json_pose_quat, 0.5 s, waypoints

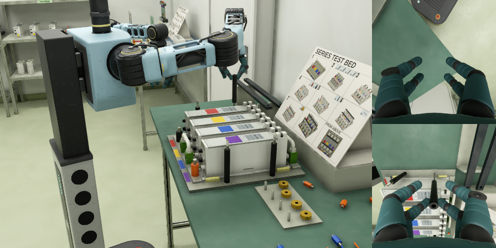R 532 -73 233, -1 -1 -100, 96 -27 -1, 42, tips 19 -29 131, 19 29 131, -19 13 128, -19 -14 128. L 339 196 165, 0 0 -100, -53 85 0, 43, tips 19 29 131, 19 -30 131, -19 -29 131, -19 29 131. Base. Camera -297 -1282 645, 42 82 -39, 88 -47 -3
{"right": {"position": [0.532, -0.073, 0.233], "rotation": [0.001, 0.798, 0.603, -0.007], "gripper": 0.042, "thumb": [0.019, -0.029, 0.131], "index": [0.019, 0.029, 0.131], "middle": [-0.019, 0.013, 0.128], "ring": [-0.019, -0.014, 0.128]}, "left": {"position": [0.339, 0.196, 0.165], "rotation": [0.002, 0.274, -0.962, 0.000], "gripper": 0.043, "thumb": [0.019, 0.029, 0.131], "index": [0.019, -0.030, 0.131], "middle": [-0.019, -0.029, 0.131], "ring": [-0.019, 0.029, 0.131]}, "base": [0.000, 0.000, 0.000]}

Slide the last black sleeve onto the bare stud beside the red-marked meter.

{"right": {"position": [0.532, -0.072, 0.209], "gripper": 0.041, "middle": [-0.019, -0.002, 0.120], "ring": [-0.019, 0.001, 0.121]}}
